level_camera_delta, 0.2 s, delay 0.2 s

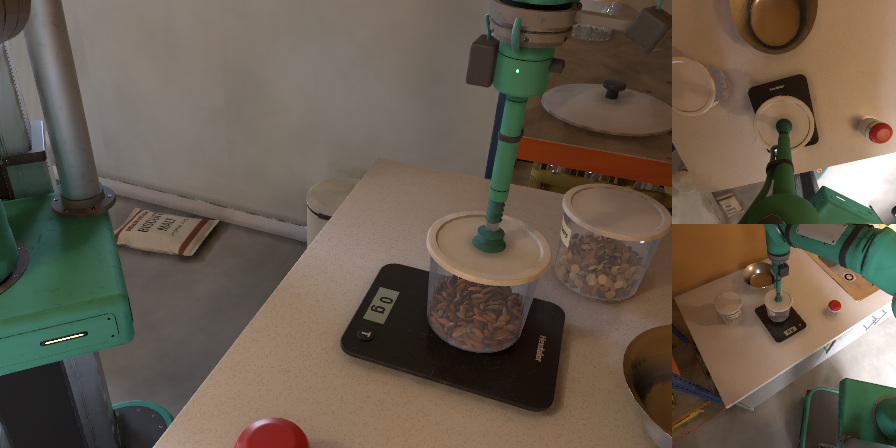R 159 349 506, 0 100 0, -45 0 -89, 0. Camera 480, 1 54 84, 100 -2 0

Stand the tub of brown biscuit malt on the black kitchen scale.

R501512500500500500500
